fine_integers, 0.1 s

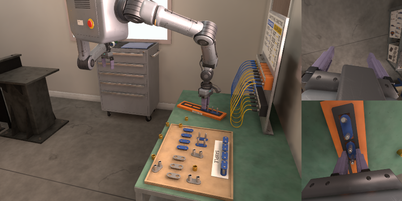R 435 -416 888, 1 -1 -100, -100 -4 -1, 24. L 360 451 1008, 0 0 -100, 0 -100 0, 94. Base. Camera -777 -1092 1539, 66 63 -41, 68 -73 -2
43481,-41613,88801,-22645,21717,-261,2447,36048,45084,100755,-31415,2,2,9400,0,0,0

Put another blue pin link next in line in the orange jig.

43461,-41698,90859,-22643,21724,-269,2446,36026,45035,100764,-31415,8,2,9400,3,5,-2
